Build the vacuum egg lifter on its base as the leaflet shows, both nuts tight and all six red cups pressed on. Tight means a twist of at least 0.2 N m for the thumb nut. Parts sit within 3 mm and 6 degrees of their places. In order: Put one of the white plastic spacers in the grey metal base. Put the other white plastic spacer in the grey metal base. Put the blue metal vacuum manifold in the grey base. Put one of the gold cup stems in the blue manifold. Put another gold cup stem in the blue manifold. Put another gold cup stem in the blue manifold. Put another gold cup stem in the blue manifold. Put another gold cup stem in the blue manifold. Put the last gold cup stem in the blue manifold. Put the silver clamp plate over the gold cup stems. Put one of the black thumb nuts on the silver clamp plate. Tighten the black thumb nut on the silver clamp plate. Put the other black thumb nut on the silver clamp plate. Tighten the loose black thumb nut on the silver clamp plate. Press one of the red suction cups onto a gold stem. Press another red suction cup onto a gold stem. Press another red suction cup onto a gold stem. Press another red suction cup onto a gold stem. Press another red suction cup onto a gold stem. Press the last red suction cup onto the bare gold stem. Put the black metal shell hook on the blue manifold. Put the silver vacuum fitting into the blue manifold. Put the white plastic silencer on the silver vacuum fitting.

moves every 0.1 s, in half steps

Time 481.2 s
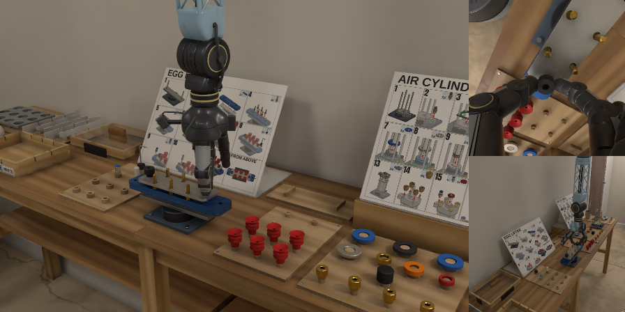C521 R484620521500600500510500599019t500477675i530612667m500519677r470609669e473436509

R500500500500540500500i500493505r500494503
R500500500500546500500i500495503r500496502
R500500500500550500500i500496502r500497502
R500500500500550500500i500500499r500495503
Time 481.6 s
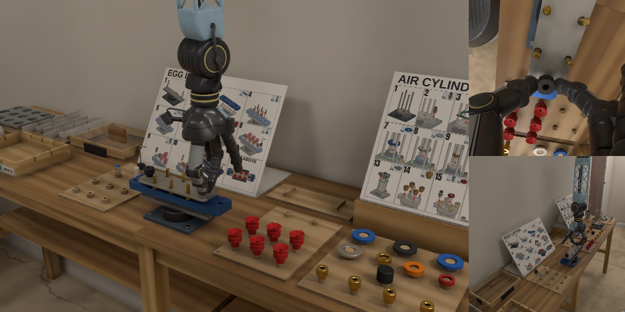C521 R484620521500600500545500589019t500477675i530603673m500519678r470605672e472436510

R500500500500550500500i500498501r500495502
R500500500500548500500i500496502r500498501
R500500500500548500500t500511496i500494503r500498501
R500500500500548500500i500496502r500497501
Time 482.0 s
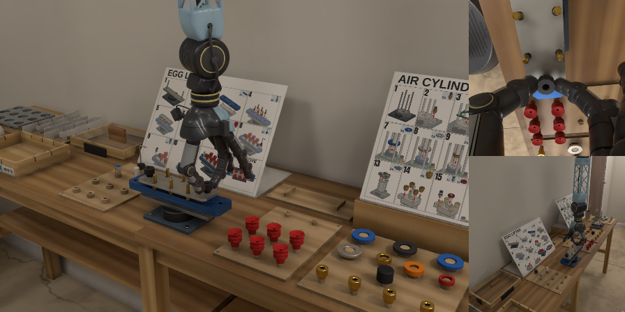C521 R484620521500600500574500567019t500477675i530600674m500519678r470600674e471436510

R499500501500546500500i500497501r500498501
R497500500500538500500i500497501r500498501
R497500500500530500500i500497501r500497501
R499500501500524500500i500498501r500498501
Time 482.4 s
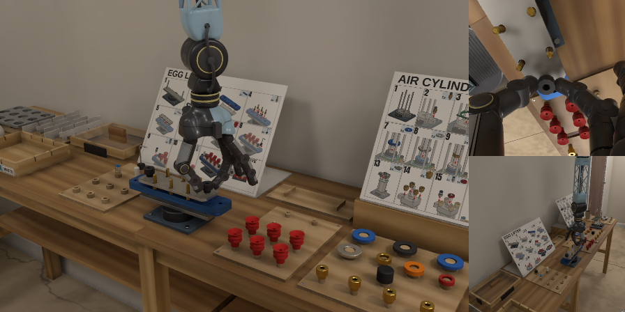C521 R484620520500600500590500543019t500477675i530596676m500519678r470597676e471436511

R500500500500518500500
Rr500499500
hold
hold
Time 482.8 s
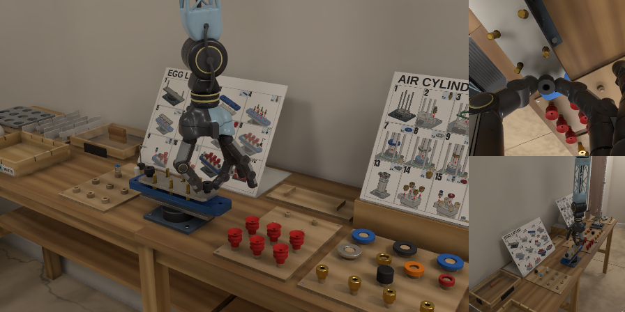C521 R484620520500600500594500535019t500477675i530595676m500519678r470594676e471437511

Rt500507498m500489496
Rt500502499m500497499
Rt500499500m500501500
hold
Rt500499500
Rt500499500m500501500
Rt500496500m500503500
Rt500495500m500504500
Rt500497500i500506497m500504500r500506497
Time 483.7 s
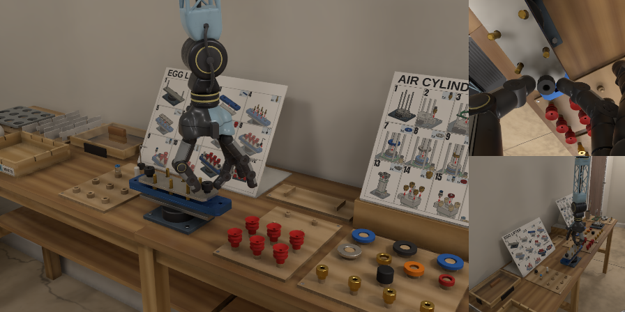C521 R484620521500600500594500535029t500472675i530595676m500524678r470595676e471437511

Rt500499500i500517491r500515492
R500500500500498500500i500519489m500502500r500517491
R499500499500488500500i500516489r500516490
R499498499500472500500i500513490r500515489
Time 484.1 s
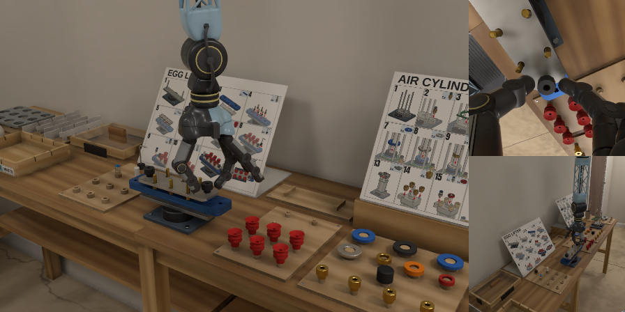C521 R484620520500600499591500541032t500471675i530615664m500527678r470614665e471437511

R500498500500456500500i500510492r500512491
R500500500500442500500i500507494
R500500500500436500500r500503497
R500500500500434500500r500501499
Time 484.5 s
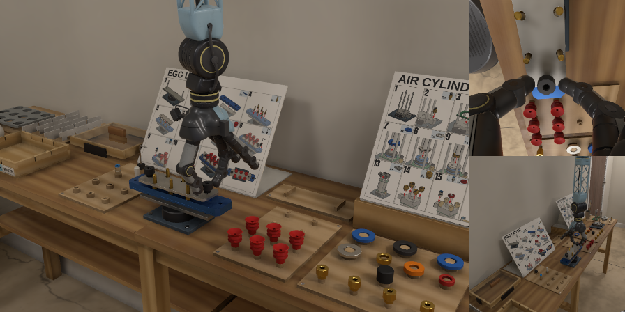C521 R484620521500600500565500576032t500471675i530624657m500527678r470623658e471436510

R500500500500432500500
R499500499499434501500
R499500499499440501500
R500500500500448500500
